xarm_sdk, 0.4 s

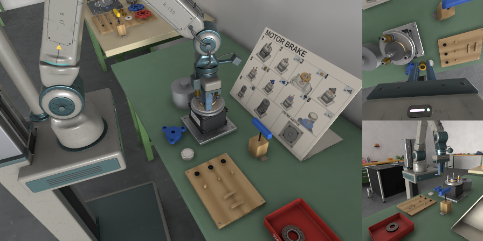R 465 -76 186, -1 0 -100, -1 -100 0, 17. Base. Camera 247 -672 737, 15 70 -70, 95 -29 -8
arm.set_servo_cartesian([465.2, -75.9, 186.2, 179.9, 0.4, -0.6])
arm.set_gripper_position(132)
base.move(0.0, 0.0, 0.0)

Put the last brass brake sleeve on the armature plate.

arm.set_servo_cartesian([483.5, -31.9, 189.8, 180.1, 0.2, 7.5])
arm.set_gripper_position(1)
base.move(0.0, 0.1, 0.0)
